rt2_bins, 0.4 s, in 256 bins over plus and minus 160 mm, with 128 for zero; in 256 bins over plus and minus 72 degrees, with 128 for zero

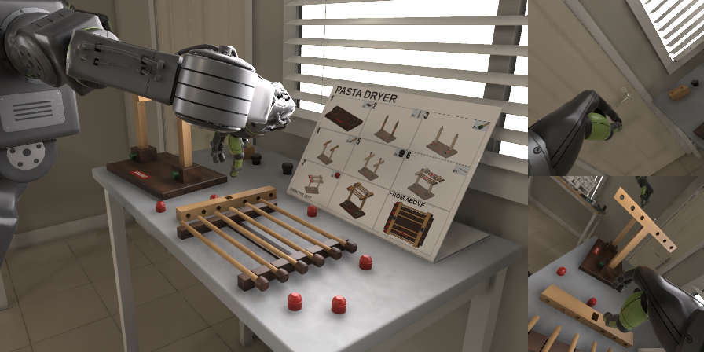R 362 -259 106, 7 28 -96, 24 93 29, 48, tips 15 16 124, 24 78 125, 7 79 125, -10 40 66, -21 40 59. L 471 349 338, 40 -14 -91, -85 32 -42, 0, tips 14 -45 124, 17 -53 125, 6 -45 63, -10 -43 56, -22 -42 51. Base. Camera -297 -926 401, 72 61 -33, 65 -76 0

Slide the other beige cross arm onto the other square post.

0 125 112 89 129 128 126 128 128 128 128 128 128 128 128 128 128 128 128 128 128 128 128 128 128 128 128 128 128 255 128 128 128 128 128 128 128 128 128 128 128 128 128 128 128 128 128 128
